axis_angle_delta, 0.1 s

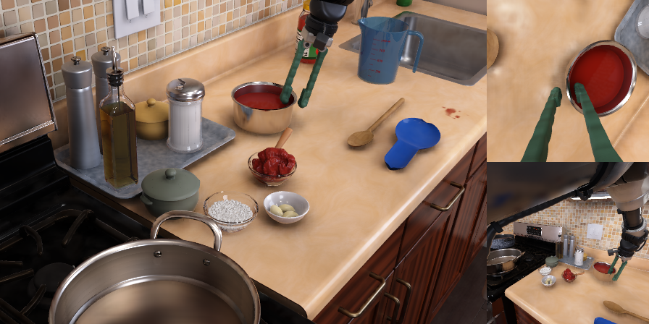R 702 -165 971, 16 17 -97, 69 69 23, 25. Camera 73 902 1559, 49 -69 -53, -79 -60 5

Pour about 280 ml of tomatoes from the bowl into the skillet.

position: 0.1 0.0 -0.1; rotation: -0.21 -0.88 -0.42 0.1
